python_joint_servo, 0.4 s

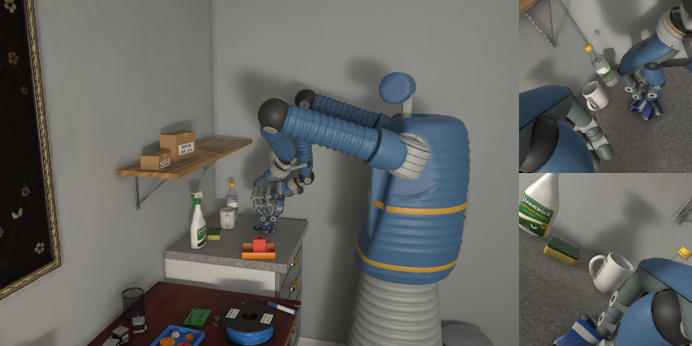R joints 115 -8 -18 119 -17 54 25, 655 -350 919, 20 1 -98, 98 1 20, 0, tips 27 65 196, 37 88 200, 8 84 198, -22 82 194. L joints 111 18 61 116 -122 -44 76, 569 -79 1066, 0 0 -100, -77 64 0, 41, tips 27 -41 198, 37 -108 199, 7 -108 199, -22 -109 194. Torso joints 405. Camera 128 1709 1637, 26 -94 -21, -96 -27 0
right.servo_j([2.009, -0.142, -0.318, 2.076, -0.299, 0.951, 0.433])
right.gripper.move(0.000)
right.move_thumb(0.027, 0.065, 0.196)
right.move_index(0.037, 0.088, 0.200)
right.move_middle(0.008, 0.084, 0.198)
right.move_ring(-0.022, 0.082, 0.194)
left.servo_j([1.936, 0.317, 1.060, 2.019, -2.130, -0.776, 1.327])
left.gripper.move(0.041)
left.move_thumb(0.027, -0.041, 0.198)
left.move_index(0.037, -0.108, 0.199)
left.move_middle(0.007, -0.108, 0.199)
left.move_ring(-0.022, -0.109, 0.194)
torso.move(0.405)

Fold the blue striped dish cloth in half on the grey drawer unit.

right.servo_j([2.039, -0.114, -0.293, 1.961, -0.414, 0.684, 0.506])
right.move_thumb(0.030, 0.084, 0.189)
right.move_index(0.036, 0.074, 0.194)
right.move_middle(0.008, 0.079, 0.196)
left.servo_j([1.936, 0.317, 1.060, 2.019, -2.129, -0.776, 1.326])
left.move_thumb(0.027, -0.042, 0.198)
